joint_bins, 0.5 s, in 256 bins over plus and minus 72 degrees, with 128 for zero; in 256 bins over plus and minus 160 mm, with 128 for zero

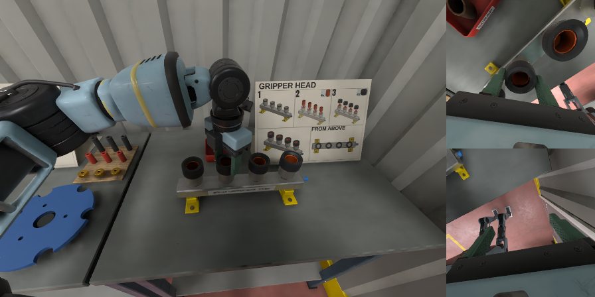R joints 34 115 24 117 -53 103 -145, 331 -397 310, 0 0 -100, 0 -100 0, 110. L joints 125 18 -86 93 97 -96 31, 494 37 145, 0 0 -100, -70 -72 0, 58. Torso joints 393. Base. Head 7 41. Camera 203 10 454, 74 9 -66, 12 -99 0

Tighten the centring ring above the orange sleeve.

128 128 128 128 128 128 128 255 128 128 128 128 128 128 127 113 128 128 128 128 128 128
